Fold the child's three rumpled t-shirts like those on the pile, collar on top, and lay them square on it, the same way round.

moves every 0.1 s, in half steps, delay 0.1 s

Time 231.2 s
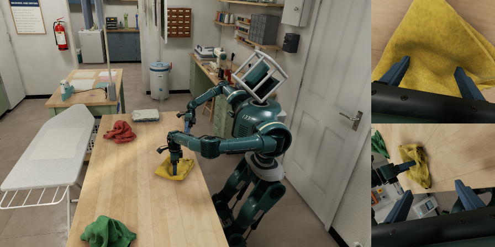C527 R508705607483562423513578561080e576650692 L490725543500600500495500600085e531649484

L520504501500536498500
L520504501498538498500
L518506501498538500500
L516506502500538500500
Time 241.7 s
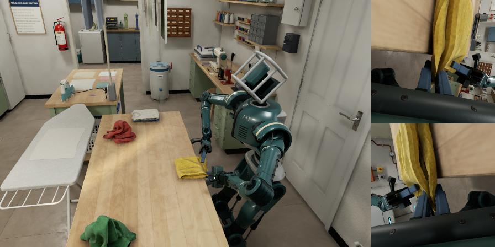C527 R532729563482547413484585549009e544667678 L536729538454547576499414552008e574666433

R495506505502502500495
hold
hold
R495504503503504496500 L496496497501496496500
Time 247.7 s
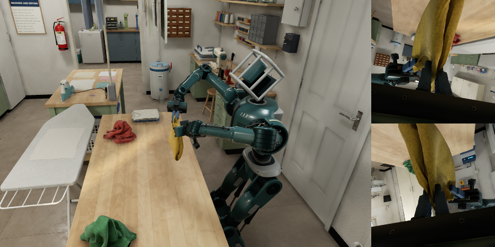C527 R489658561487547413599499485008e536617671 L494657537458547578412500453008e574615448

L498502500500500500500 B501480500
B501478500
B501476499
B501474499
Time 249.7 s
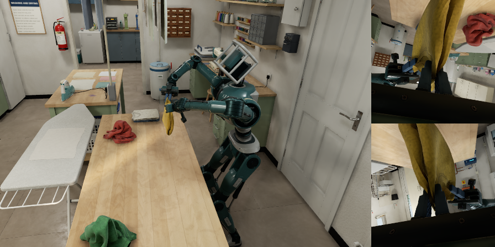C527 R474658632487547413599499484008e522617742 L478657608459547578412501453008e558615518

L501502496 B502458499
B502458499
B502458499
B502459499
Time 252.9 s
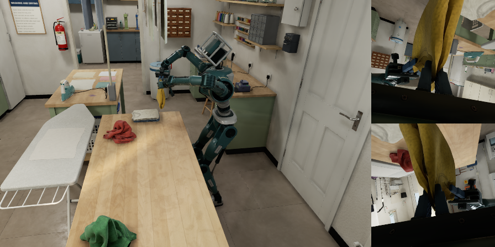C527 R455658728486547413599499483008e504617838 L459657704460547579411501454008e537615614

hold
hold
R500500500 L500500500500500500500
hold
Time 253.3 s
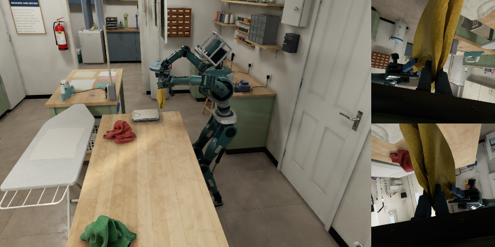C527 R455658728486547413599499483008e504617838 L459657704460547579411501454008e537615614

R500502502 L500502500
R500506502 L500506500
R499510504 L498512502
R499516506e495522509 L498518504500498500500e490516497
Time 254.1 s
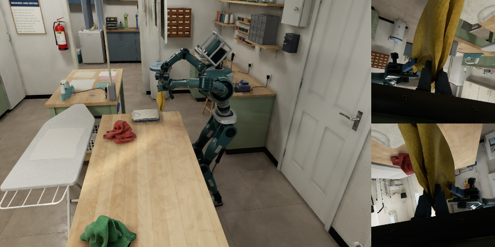C527 R454665730487547412599498484008e502625841 L458666706459546578412502453008e533621614

R487538504499500494500 L489544505503496494500e480532499
R480530501498506488500e484532498 L484534498506492489500e482530498
R472524494498512482500e481528493 L476526495508488483500
R465522493499514480500 L467520494509486481500e479524505
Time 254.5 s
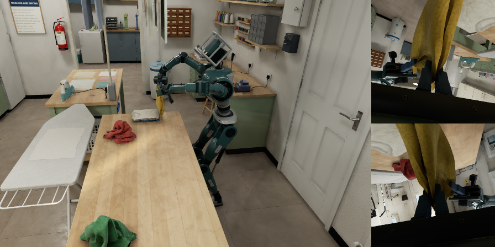C527 R450672730488546412598491482008e499631841 L455673707458547578414508449008e530626613

R459518493497512479500e476522481 L458516495509486481500
R455516492497512479500e474526481 L455514492508488483500e477528509
R455516492498512482500e477526479 L454510494508490483500
R455516492498512482500 L457512492506490483500
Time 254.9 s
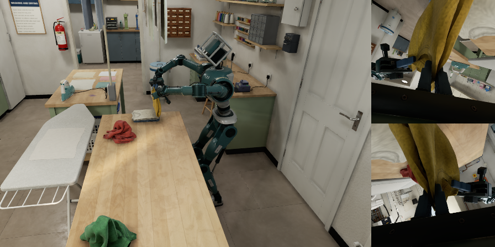C527 R441676729487547413594476474008e494636837 L447676706458547577421523443008e525631615

R456516494498512482500e478524479 L459514493506488483500
R458516495497512479500 L459518493508486483500e476518513
R460524495497514477500 L461524493510486481500
R458528495497516477500 L461528493511486479500e478532513
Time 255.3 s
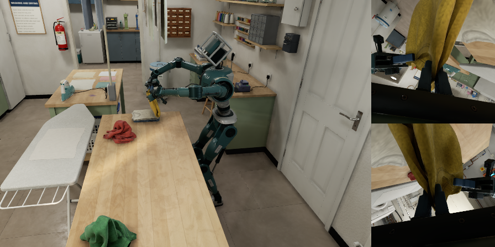C527 R432679727487548413587463467008e489641832 L438679704457548577430536438008e519634618

R460530495497514479500 L460528495509486481500
R462530495497514479500e483526476 L458528495509486481500
R462528495497514477500 L461526493509486481500
R465530493499514478500 L465532491511486479500
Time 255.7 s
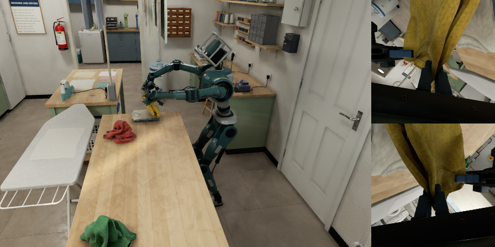C527 R424686726486548413576449459008e485645826 L429685703457549576443550435008e514640621

R467530494497516477500 L469534492511486479500
R468532496497516477500 L471538492509484481500
R470532498497514477500e489526476 L472538494509484481500e484530514
R474534499499514480500 L474538495509484481500
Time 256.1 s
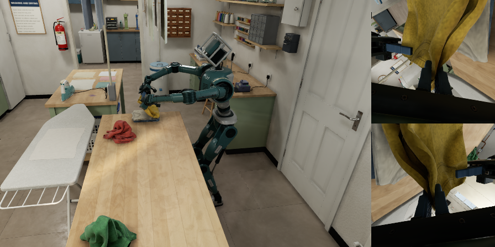C527 R416693724485549414562437453008e482649820 L422693701456550575458562434008e510645625

R476540499499516480500 L474536495509484481500
R476540497499516480500 L474536495509486481500
R476538499499518478500 L475536493509484479500
R480538499499516478500 L476538495509484481500
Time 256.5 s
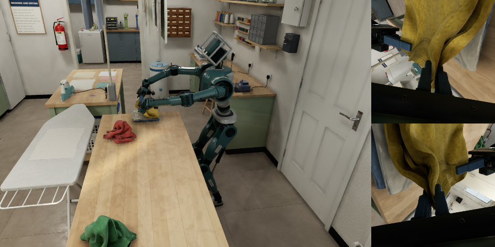C527 R411701723484550415546428448008e480655814 L417700701456551574474572435008e507651629

R482536500497516479500 L480538497507486481500
R484530500498514484500 L484532496506488485500
R488524498500510488500 L486524496506490489500
R492516501499508490500 L492516497503492492500
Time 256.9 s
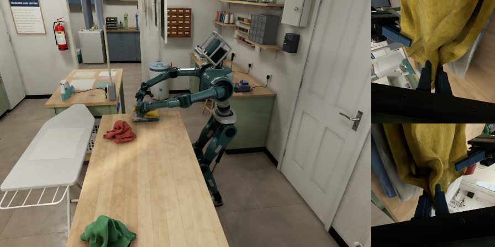C527 R407708723482552416530422445008e479658809 L413708700455552573490578438008e504655634

R494508501 L496510499
R498504502 L498504498500498498500
hold
L500500498
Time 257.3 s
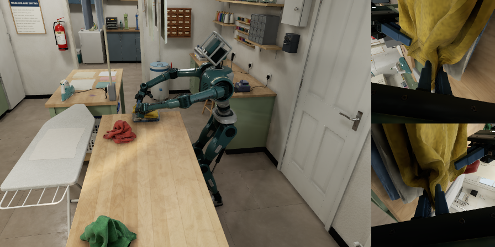C527 R407710723482552416526421445008e478660808 L412710700455553572494579439008e503657635

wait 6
R498502502
R498504504500498500500 L500502500500502500500
R499506504498494500500e502522498 L502506500502506502500
R499510504496492501500 L504510501501508504500
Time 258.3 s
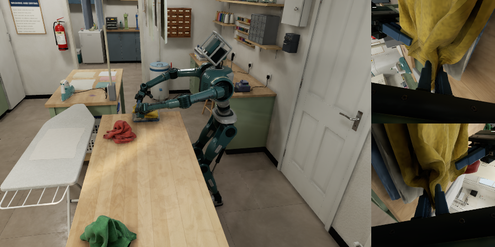C527 R407710723483552416527421445008e478660807 L412710700455552572493579439008e503657636

R501512504496490501500 L502512502503510504500
R501512506494486503500 L502512502503514504500
R499514506496486503500 L502514502503514504500e498534516
R499514508496490501500e503526478 L502512502503510504500
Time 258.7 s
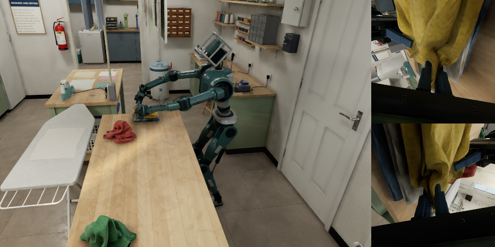C527 R407712724489548413533419451008e478666805 L413712700460549577486580441008e503663637

R499508506498494500500 L502510500502506502500e501522508
R499508506500496500500 L500506502500504500500
R499508504
hold
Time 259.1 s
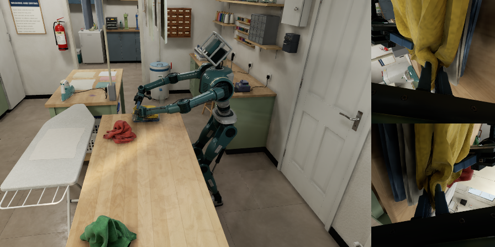C527 R407713724494546411536418455008e478669801 L413713701463547580481581444008e503667639

hold
hold
R500500500500500500500
hold
hold
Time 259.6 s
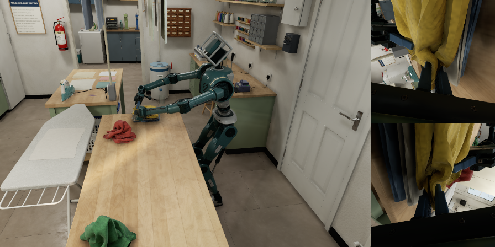C527 R407713724494546411536418455008e479670801 L412713701463547580481581444008e502667640

hold
R500500500500500500500
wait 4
R500502502500500500514 L502504500500500500512
R500502502500500500512
hold
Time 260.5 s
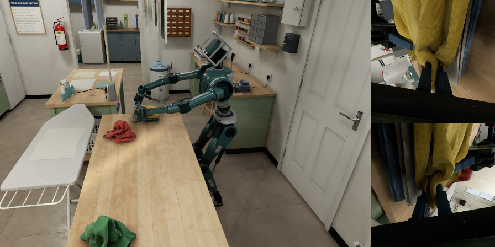C527 R407713724494545411536418456017e479670801 L413713701463546580481581444008e503668639

hold
hold
R498502500
L498504498498500500500
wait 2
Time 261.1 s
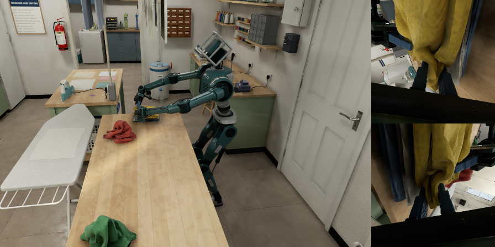C527 R407713724494545411536418456020e479670801 L413713701463547581480581444019e503668639

hold
R499504506502500500500 L499504494
R500506514 L500504488
R501504524504500502500e506506519 L503500476498500500500e510506487
R502500533 L506496467496502501500
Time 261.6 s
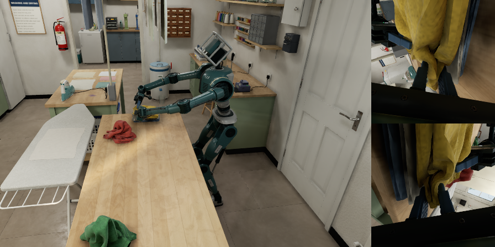C527 R407713726494546411537418455020e479670802 L413713699463547581480581444019e503668639

R500492544503498504500 L512490457496502503500
R501486553505498507500 L516484454495502505500
R505478553505498509500 L520476452493500507500
R510472550505498511500 L522472454491502509500
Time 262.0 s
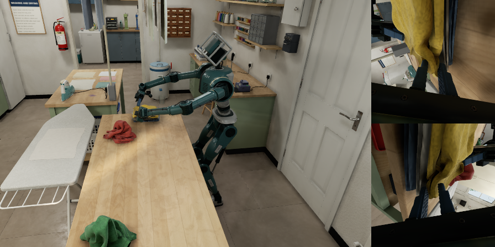C527 R407711735492549413540422453020e480669809 L416711690463548579478578442020e506667633

R511472542508492515500 L523472463487508510500
R514474536514486520500 L526476471482514514500
R516478530515482524500 L525478477480518518500
R517476528515480526500 L525478479477520519500
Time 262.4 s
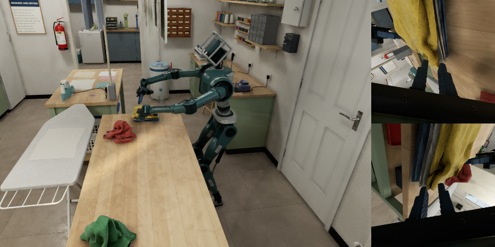C527 R410706744492554416553431451020e483665819 L421705683463554576467569435020e512662624

R517478528517478526500 L525478479475522519500
R517476526517478524500 L527480481475522519500
R519478525515480524500 L526480483477522519500
R521478523515480526500e513472528 L526478483477520519500
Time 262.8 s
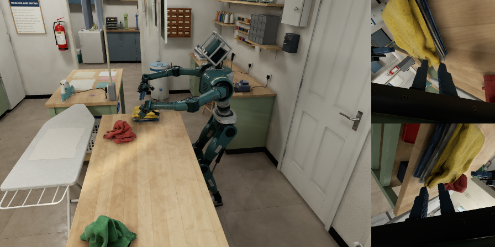C527 R413700750493562422572449454020e485660825 L427701679466562571448550431020e516656619

R523478521517478526500 L528478485477520519500
R524478519517478526500 L528478487477522519500
R522480519517478524500 L526480489477522519500
R522478519515480524500 L525480493477520519500
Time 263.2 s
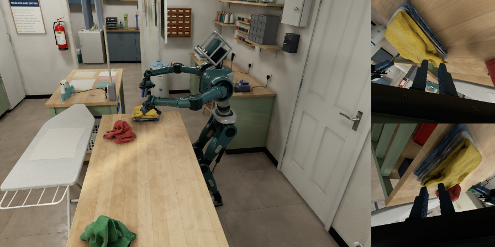C527 R418696754492569428587470461020e488654831 L433696676468569565431530434020e520651615

R524478515515480524500 L527478495477520519500
R527480512515480524500 L527478495477520519500e518470488
R523484507513482522500 L525482497480518516500
R519488507512486518500e512482516 L520486501484514512500
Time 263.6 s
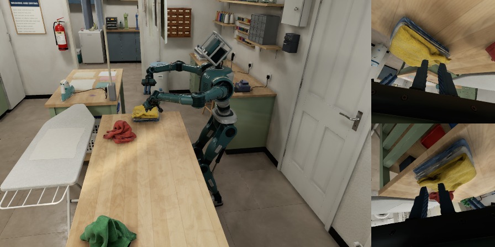C527 R424692757489575435596491473020e492651836 L438692675466575557419508442020e524646612

R512492504507490511500 L514490502491510507500e509490495
R508496503503494506500e505492505 L508494501493506505500
L504500501
hold
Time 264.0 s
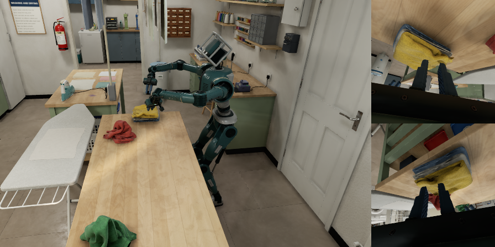C527 R426690758487577437598499479020e494649839 L441690675466577554415500447020e526643611

hold
L500500500
R500500500502500500515 L500500500500500500515
R500500500502498502500 L500500498500502502500
R502500500501494504500 L503498494498506504500
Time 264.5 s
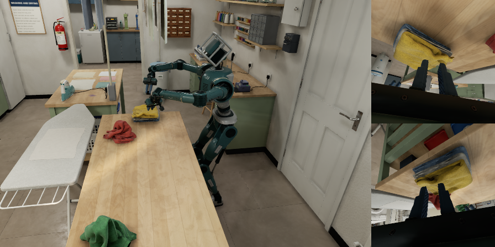C527 R426690758487577438598499479021e494648839 L441690675466577554415500447020e526643611

R503498504505490507500 L505498493493510505500
R505496509509486511500 L507498489489514507500
R507492509510480515500 L510496485485520510500
R509492511512476518500 L512492481482524514500
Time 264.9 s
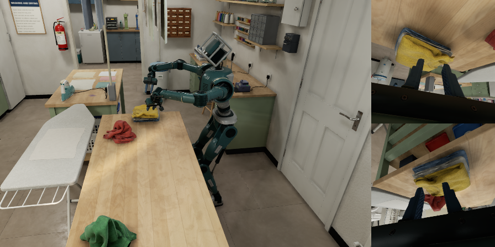C527 R427690759487578439599505486035e494648839 L442689673466578553412494453035e527643611

R509492511514474518500 L513492479482526514500
R508492513516474520500 L513494479480526514500
R506492513514474520500 L511494479480526514500
R506492513514474520500 L509492481480526516500e509488495
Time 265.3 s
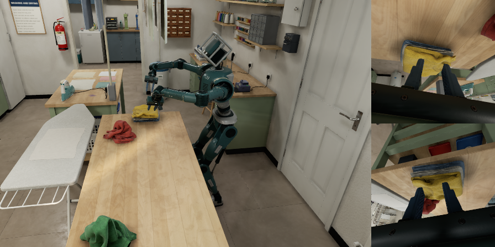C527 R429688761487582445598520505035e495646840 L445688669468582547406480471035e529642609

R506492513514472518500 L509494481480528516500
R506492513516472520500 L510494481482528514500
R505494511516474520500 L510496481482526514500
R505492511514474520500 L510492481480526516500
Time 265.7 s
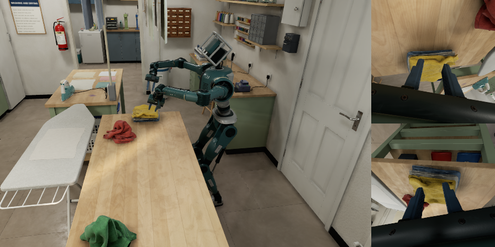C527 R430686764485585450591532527035e496645841 L447687665468585542406467494035e531641608

R505492511514474518500 L512492481480526514500
R505494511514474518500 L512492481480526514500
R503494510514474520500 L510492481482526514500
R501492510514474520500 L510494483482526514500
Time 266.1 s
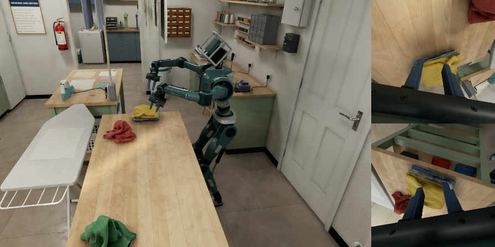C527 R432685767481588456578541548035e497644842 L449685661466587535411458518035e534640607

R503492508514474520500 L510494483480526514500
R503494508514474520500 L509492481480526514500
R503494510514472518500 L510492481480528514500
R502492512516472516500 L510492481480528512500
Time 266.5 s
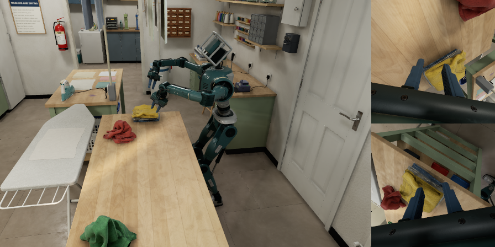C527 R432684769476589460560546565035e499643844 L452683657464588530421454541035e537640605

R502494512516472514500 L510494481481528508500e510492497
R503494510517472512500e502490500 L509494481481528506500
R501494510519472512500 L510494483481528506500
R503492508519472512500 L510494483481530504500
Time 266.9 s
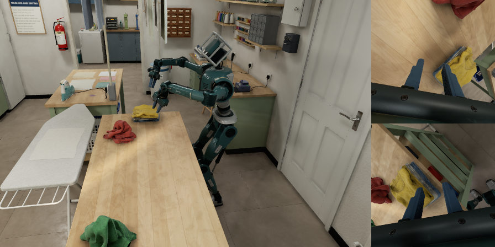C527 R433682772474590465540543581035e500643844 L454682653463590525435456563035e540639604

R503496510519472510500 L512494481479530503500
R501496510517472510500 L512494483479528503500
R502496512517470510500 L512496483479528505500
R503494510519470512500 L510496483481528506500
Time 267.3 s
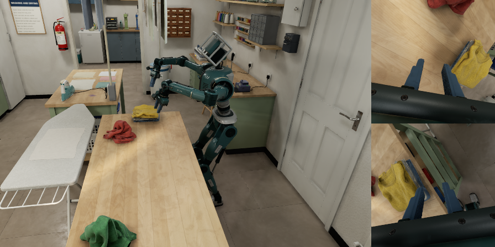C527 R433681774472592472518534592035e499641844 L456680649466592519452466581035e541638604

R501494510519472512500 L510496481479530503500
R501494510519472512500 L510496483479530503500
R498494512517472510500 L510496483479530503500
R498494512517472510500 L510494483481528506500
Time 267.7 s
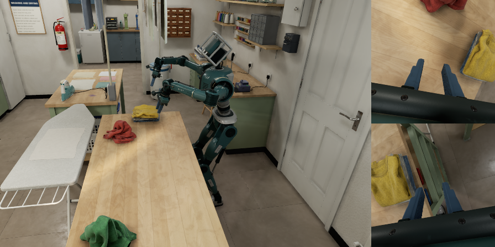C527 R433680776469593478494521597035e500640844 L458680646466593513473478594035e543638603

R498496512519470512500 L510494483481528506500
R501496510519470512500 L508494483481528504500
R501496510517472512500e507492505 L508494487479530503500
R499496510517474510500 L508496487479528503500
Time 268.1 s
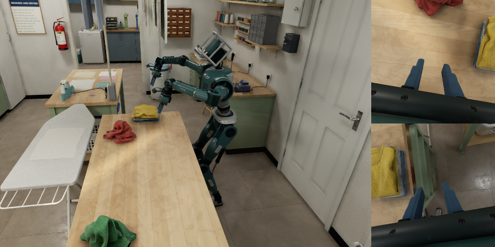C527 R433679779465592483472507596035e501640845 L461678642465593507494491599035e545638603

R499496508515476510500 L509498489483524504500
R499496506513480508500 L507498489488520502500
R499496504507488505500 L505498493492514503500
R500498502504494502500 L502500496494508501500
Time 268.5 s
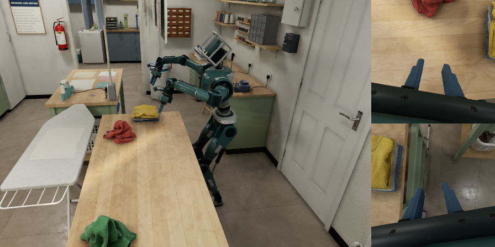C527 R433678781461591486455494589035e502639846 L462678640464593501513503599035e547639602

R500500502502496502500 L500500498e502492500
hold
hold
hold
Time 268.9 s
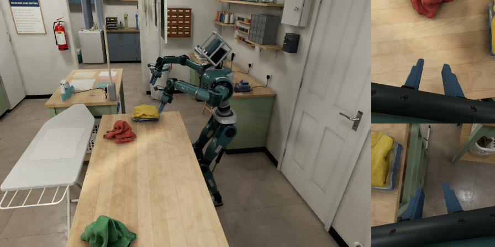C527 R433678782460591487452492587035e502639846 L463677639463593500516506598035e547638602

B500501500
B500503500
B500507500
B500511501
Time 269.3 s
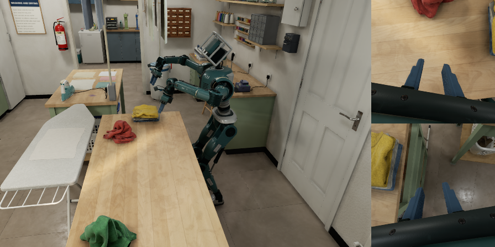C527 R433678781460591486452492587035e502639846 L463677638463593500516506598035e547638601

B500514501
B499517501
B499520501
B499524501
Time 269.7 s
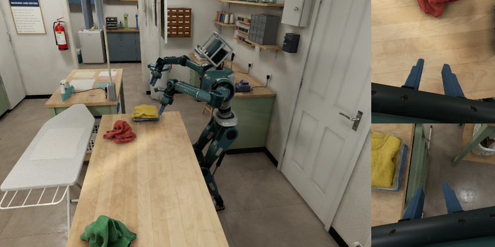C527 R434678774460591486452492587035e503639840 L464677632463593500516506599035e549638596

B500527501
B500530501
B500532502
B499533502
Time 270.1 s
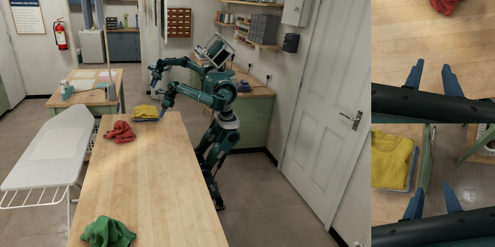C527 R436678762460591486452492587035e504639829 L466677620463593500516506599035e551638585

B499535502
B499537501
B499538501
B499539502
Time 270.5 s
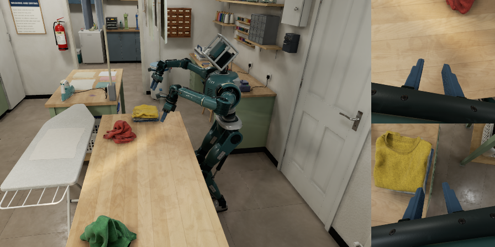C527 R438678746460591486451492587035e506639813 L469677604463593500515506599035e554638570

B499539502
B499539502
B499539502
B499539502
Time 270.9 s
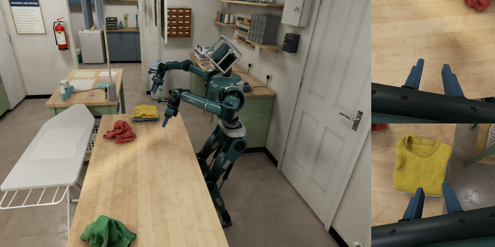C527 R441678727460591486451492587035e509639792 L473677585463593500514506599035e559638549

B500539502
B500537502
B499535502
R500500500 B499533501
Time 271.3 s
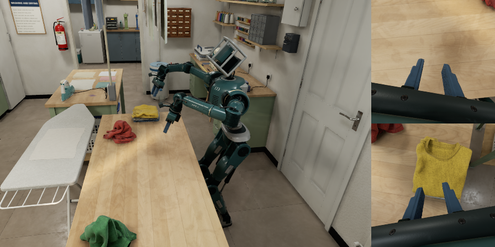C527 R443678712461591486450492586035e511639780 L476678570463593499514506599035e562638537

B499532501
B499530502
B499527502
B500524501
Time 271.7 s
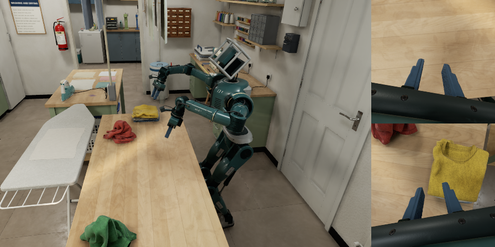C527 R446678698461591486450492586035e513639766 L480678556463593499513506599035e565638523

B500521501
B500518501
B500514501
B500511500
